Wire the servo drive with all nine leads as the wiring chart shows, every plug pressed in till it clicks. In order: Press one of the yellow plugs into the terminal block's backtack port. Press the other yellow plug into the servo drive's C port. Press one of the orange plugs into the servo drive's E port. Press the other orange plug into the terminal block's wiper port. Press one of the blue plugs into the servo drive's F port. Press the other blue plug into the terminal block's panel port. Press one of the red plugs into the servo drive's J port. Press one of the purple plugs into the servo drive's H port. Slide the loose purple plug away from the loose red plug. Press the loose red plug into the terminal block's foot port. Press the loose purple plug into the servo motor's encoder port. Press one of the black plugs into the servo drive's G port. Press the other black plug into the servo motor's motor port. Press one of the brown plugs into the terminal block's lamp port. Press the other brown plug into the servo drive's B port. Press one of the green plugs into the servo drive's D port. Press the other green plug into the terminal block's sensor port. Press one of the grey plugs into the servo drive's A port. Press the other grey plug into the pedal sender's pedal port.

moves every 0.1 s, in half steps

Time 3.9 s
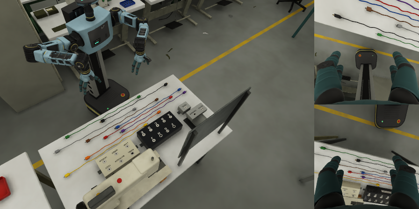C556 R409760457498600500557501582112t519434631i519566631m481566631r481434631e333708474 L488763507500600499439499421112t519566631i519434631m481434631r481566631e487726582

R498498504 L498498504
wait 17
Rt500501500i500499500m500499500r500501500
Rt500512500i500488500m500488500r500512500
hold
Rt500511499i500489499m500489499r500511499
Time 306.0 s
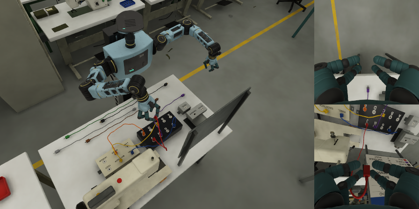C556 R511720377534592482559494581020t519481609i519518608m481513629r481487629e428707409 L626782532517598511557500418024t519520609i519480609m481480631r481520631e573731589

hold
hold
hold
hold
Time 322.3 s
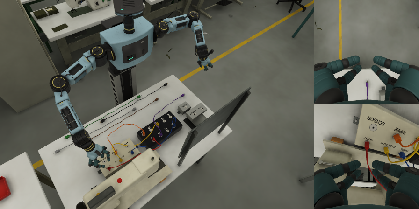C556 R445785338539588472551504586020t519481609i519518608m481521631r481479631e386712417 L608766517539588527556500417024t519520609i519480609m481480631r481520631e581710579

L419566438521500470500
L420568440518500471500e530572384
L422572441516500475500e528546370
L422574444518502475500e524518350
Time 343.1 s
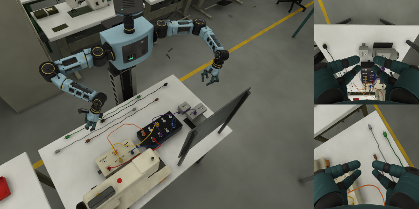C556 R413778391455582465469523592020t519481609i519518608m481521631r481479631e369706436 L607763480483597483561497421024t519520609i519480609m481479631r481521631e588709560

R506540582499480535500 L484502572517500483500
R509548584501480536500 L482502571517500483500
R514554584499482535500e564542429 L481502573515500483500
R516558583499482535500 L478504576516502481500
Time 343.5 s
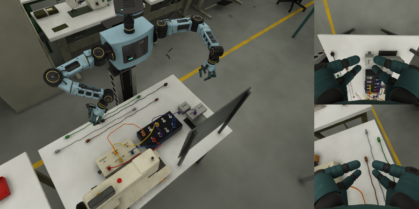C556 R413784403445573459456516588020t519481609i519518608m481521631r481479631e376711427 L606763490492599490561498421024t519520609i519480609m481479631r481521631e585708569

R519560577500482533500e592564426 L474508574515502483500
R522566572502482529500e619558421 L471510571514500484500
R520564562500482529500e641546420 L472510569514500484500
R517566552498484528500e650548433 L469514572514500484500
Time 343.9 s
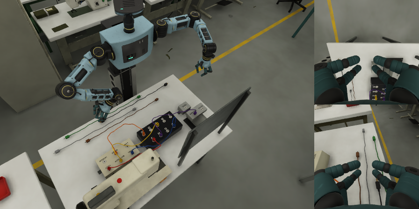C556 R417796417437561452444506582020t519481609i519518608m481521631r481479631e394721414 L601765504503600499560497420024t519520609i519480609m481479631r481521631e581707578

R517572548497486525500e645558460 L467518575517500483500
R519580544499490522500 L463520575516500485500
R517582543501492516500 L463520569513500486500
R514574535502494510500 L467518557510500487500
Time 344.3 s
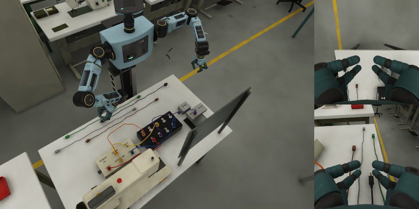C556 R420808424432550446437499578020t519481609i519518608m481521631r481479631e416732409 L596768516513599507560498420024t519520609i519480609m481479631r481521631e575706587

R510556527502496505500 L473512543509500491500
R507534514 L484508525
hold
R501506503
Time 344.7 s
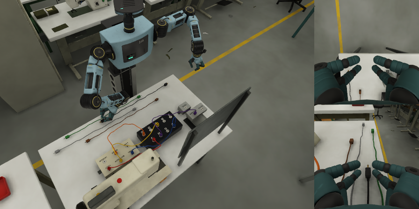C556 R421815427432549445436497577020t519481609i519518608m481521631r481479631e422738411 L593770522517598510560498420024t519520609i519480609m481479631r481521631e572706590

hold
hold
hold
L497498501
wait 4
R496500500
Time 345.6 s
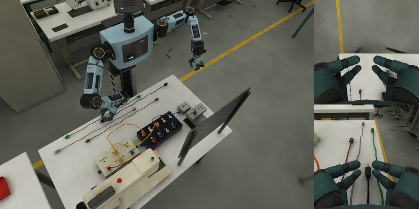C556 R421815427432549445436497577020t519481609i519518608m481521631r481479631e422738411 L593770522517598511560499420024t519520609i519480609m481479631r481521631e572706590

R496502498 L496498498
hold
hold
L497500501
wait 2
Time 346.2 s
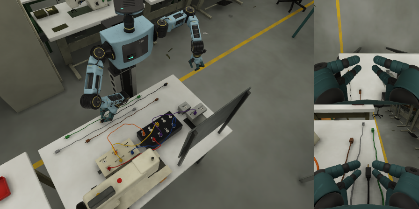C556 R421815427432549445436497577020t519481609i519518608m481521631r481479631e421738411 L593770521517598511560499420024t519520609i519480609m481479631r481521631e572706590

Rm500497500r500503500
hold
hold
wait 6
R495500502
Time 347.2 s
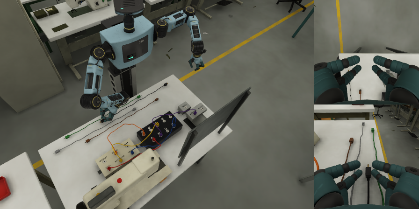C556 R421815427432549445436497577020t519481609i519518608m481518631r481482631e421738411 L593770521517598511560499420024t519520609i519480609m481479631r481521631e572706590

R492504503
R489506506
R489508506
R491510505
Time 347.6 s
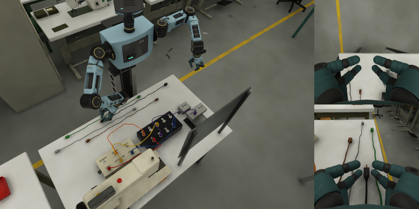C556 R420816427432549445436497577020t519481609i519518608m481518631r481482631e421739412 L593770521517598511560499420024t519520609i519480609m481479631r481521631e572706590

R495512502
R497514501
R497514501
R497514501
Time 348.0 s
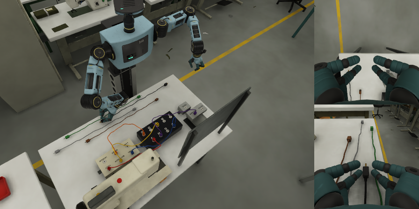C556 R420818428432549445436497577020t519481609i519518608m481518631r481482631e421740412 L593770521517598511560499420024t519520609i519480609m481479631r481521631e572706590

R497514501
R497514501
R497512501
hold
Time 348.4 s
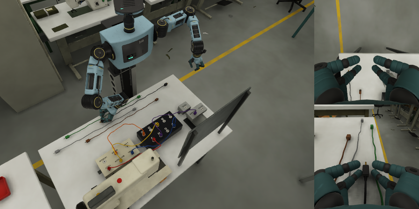C556 R419821428432549445436497577020t519481609i519518608m481518631r481482631e422741413 L593770521517598511560499420024t519520609i519480609m481479631r481521631e572706590

hold
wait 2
R500500500
R501500498
hold
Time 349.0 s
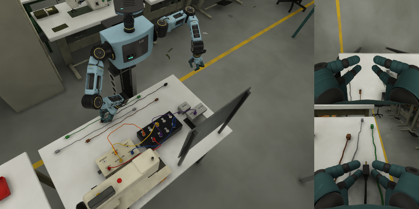C556 R420821427432549445436497577020t519481609i519518608m481518631r481482631e422741413 L593770521517598511560499420024t519520609i519480609m481479631r481521631e572706590

hold
hold
Rm500493500r500508501
Rm500484494r500516494
Rm500484494r500516494
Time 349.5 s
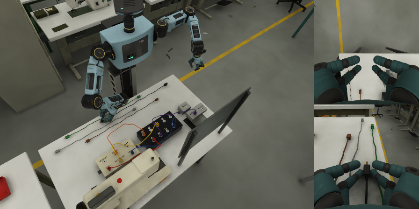C556 R420821427432549445436497577020t519481609i519518608m481515631r481485631e422741413 L593770521517598511560499420024t519520609i519480609m481479631r481521631e572706590

Rm500484493r500516493
Rr500516493
Rm500484493
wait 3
R499484502
R499466502
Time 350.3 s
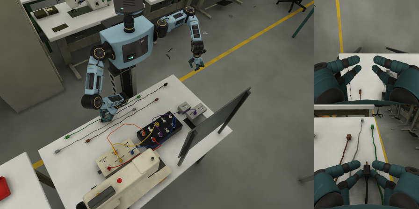C556 R420820427432549445436497577020t519481609i519518608m481514630r481487630e422741413 L593770521517598511560499420024t519520609i519480609m481479631r481521631e572706590

R498444499
R499428497e491454476
R505412494502500496500e497434470
R517402488504500495500e498418466
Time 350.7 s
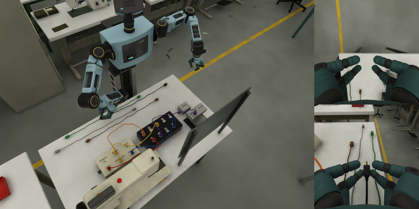C556 R420810427433550446436497577020t519481609i519518608m481514630r481487630e420734409 L593770522517598511560499420024t519520609i519480609m481479631r481521631e572706590

R536396479506500492500e501410470
R553398472508502493500e506410474
R568404468509502491500
R578410466509500491500e513424486
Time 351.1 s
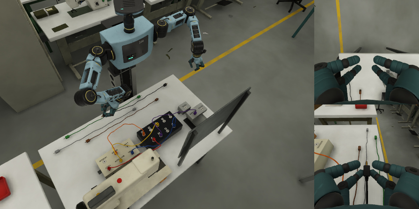C556 R428794423436556448436497577020t519481609i519518608m481514630r481487630e420719405 L593770521517598511560499420024t519520609i519480609m481479631r481521631e572706590

R580420465507500490500
R580432465508500488500
R582442470513500482500
R583450473518500475500
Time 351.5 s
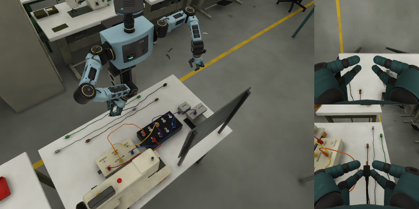C556 R444781417441565453436497577020t519481609i519518608m481514630r481487630e421710403 L593770521517598511560499420024t519520609i519480609m481479631r481521631e572706590

R585454478522500471500 L497498501
R588458482524500467500
R592462483524500467500
R595468485524500467500
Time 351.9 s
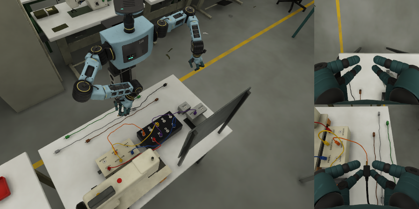C556 R459775414454581463436498577020t519481609i519518608m481514630r481487630e420704404 L593770521517598511560499420024t519520609i519480609m481479631r481521631e572706590

R597472486524498467500
R597478486525498465500
R595484485525500465500e513490500
R593490486525500465500
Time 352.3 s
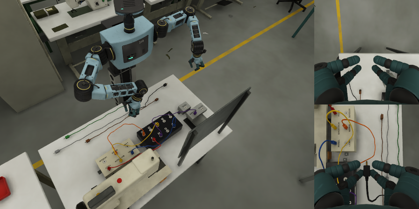C556 R476771412469592475435499576020t519481609i519518608m481514630r481487630e421702403 L593770521517598511560499420024t519520609i519480609m481479631r481521631e572706590

R588496486525500465500
R587500488525500465500
R583500488525500465500
R580498489525500465500
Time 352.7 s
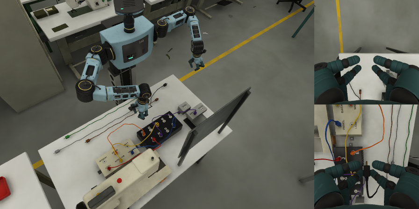C556 R492771410487599489435500576020t519481609i519518608m481514630r481487630e424703403 L593770521517598511560499420024t519520609i519480609m481479631r481521631e572706590

R580498489525500465500
R581500487525500465500
R582500485525500465500
R580502484525500465500
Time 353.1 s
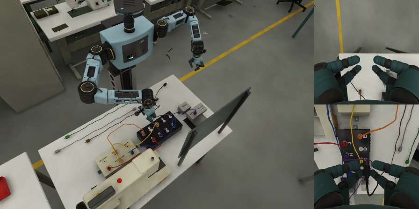C556 R506771409506600504435501576020t519481609i519518608m481514630r481487630e427706403 L593770521517598511560499420024t519520609i519480609m481479631r481521631e572706590

R578504484525500465500
R579504482525502465500e522524501
R580508480522502466500
R583516479522502468500
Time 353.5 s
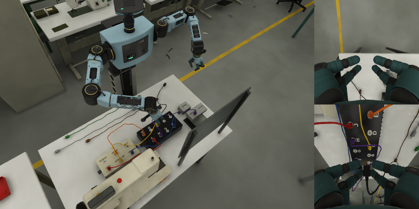C556 R519771406521596517436501576020t519481609i519518608m481514630r481487630e431710403 L593770521517598511560499420024t519520609i519480609m481479631r481521631e572706590

R584538477520502472500
R582560476517502473500
R566576478515502478500
R544578481510502483500
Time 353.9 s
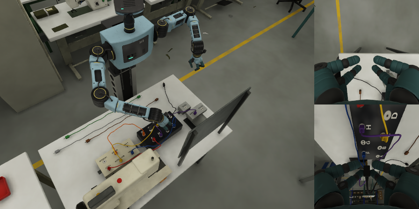C556 R534780402536589528436502577020t519481609i519518608m481514630r481487630e440718405 L593770521517598511560499420024t519520609i519480609m481479631r481521631e572706590

R523570484
R509560491
R502540496499500497500e514514507
hold
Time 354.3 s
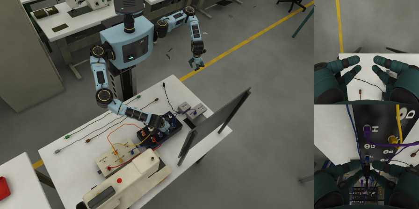C556 R537789401539587529436503577020t519481609i519518608m481514630r481487630e444723407 L593770522517598511560499420024t519520609i519480609m481479631r481521631e572706590

hold
hold
hold
hold
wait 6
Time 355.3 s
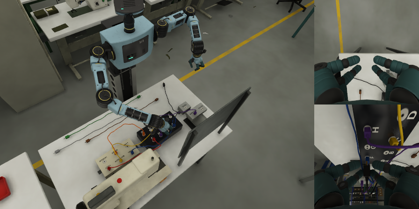C556 R537789401539587529436503577020t519481609i519518608m481514630r481487630e444723407 L593770521517598511560499420024t519520609i519480609m481479631r481521631e572706590

R497506501
R497512501
R499522502
R500530504
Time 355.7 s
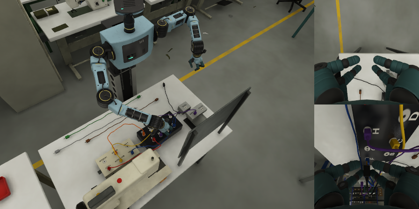C556 R537792401539587529436503577020t519481609i519518608m481514630r481487630e444724407 L593770522517598511560499420024t519520609i519480609m481479631r481521631e572706590

R500538504
R497542505
R496542503
R497538505
